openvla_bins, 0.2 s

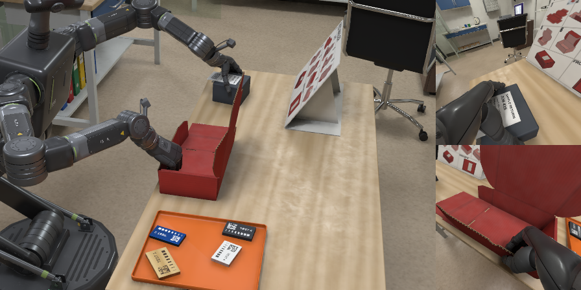R -151 61 1740, -14 57 81, 99 16 6, 0, tips 15 41 124, 20 53 125, 4 53 125, -12 51 122, -28 50 109. L 60 -231 2169, 37 85 37, -32 49 -81, 96, tips 15 16 119, 23 -123 116, 4 -122 119, -12 -124 111, -30 -123 85. Base. Camera 1017, 4 -85 -53

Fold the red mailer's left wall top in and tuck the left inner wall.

128 130 128 129 128 136 0 128 128 128 128 128 128 128 128 128 128 128 128 128 128 128 129 120 125 128 128 128 255 128 136 123 127 124 123 128 122 121 128 123 124 128 127 127 128 128 128
